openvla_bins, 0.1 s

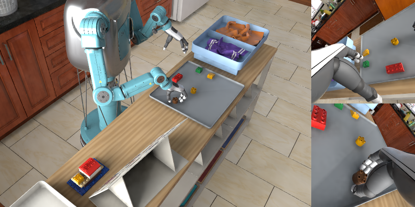R 106 -21 1605, -2 71 70, 98 -14 17, 44, tips 15 17 124, 21 76 125, 4 77 125. L 108 -304 1678, -3 71 71, -98 -16 12, 96, tips 15 12 123, 21 -106 124, 4 -106 125. Base. Camera 1915, 3 -71 -71

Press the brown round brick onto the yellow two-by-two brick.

128 128 128 128 128 128 99 128 130 128 128 126 128 128 126 128 128 128 128 128 128 128 255 128 128 128 128 128 128 128 128 128 128 128 128
